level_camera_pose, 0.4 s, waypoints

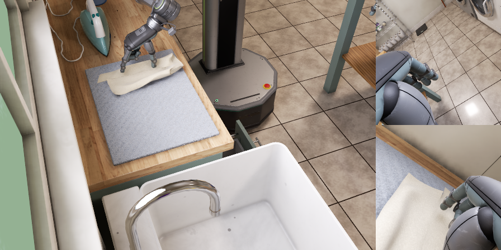R -217 981 1214, -10 99 -11, -92 -13 -36, 73, tips 17 -6 148, 18 117 149, 8 52 89, -12 48 78, -25 46 71. L 705 873 1314, 0 100 0, -34 0 94, 114, tips 18 13 147, 25 -124 148, 5 -124 149, -15 -125 145, -33 -123 122. Camera 1879, -2 73 68, 100 3 0
R446745554490599489408487464073t500500500i500500500m500500500r500500500l500500500 L676718579500600500466500594114t500500500i500500500m500500500r500500500l500500500

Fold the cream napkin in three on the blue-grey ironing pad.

R447745551490599489406486469073t501500500m500500499l500500499
